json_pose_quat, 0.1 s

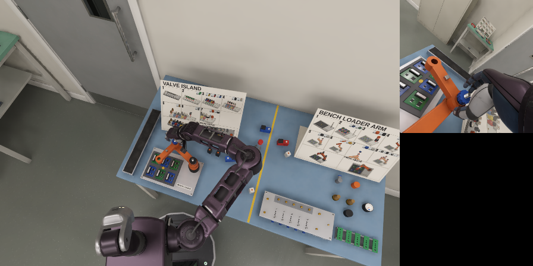R 489 -89 989, 0 0 -100, 47 88 0, 44, tips 13 11 104, 18 69 105, 0 67 106, -8 36 49, -18 33 45. Base. Camera 35 -217 2076, 41 1 -91, -6 -100 -3
{"arm": {"position": [0.489, -0.089, 0.989], "rotation": [0.001, -0.242, -0.970, 0.001], "gripper": 0.044, "thumb": [0.013, 0.011, 0.104], "index": [0.018, 0.069, 0.105], "middle": [0.000, 0.067, 0.106], "ring": [-0.008, 0.036, 0.049], "little": [-0.018, 0.033, 0.045]}, "base": [0.000, 0.000, 0.000]}

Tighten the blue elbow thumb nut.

{"arm": {"position": [0.490, -0.089, 0.989], "gripper": 0.043, "index": [0.020, 0.067, 0.106], "middle": [0.004, 0.067, 0.106], "ring": [-0.008, 0.034, 0.054], "little": [-0.018, 0.033, 0.047]}}
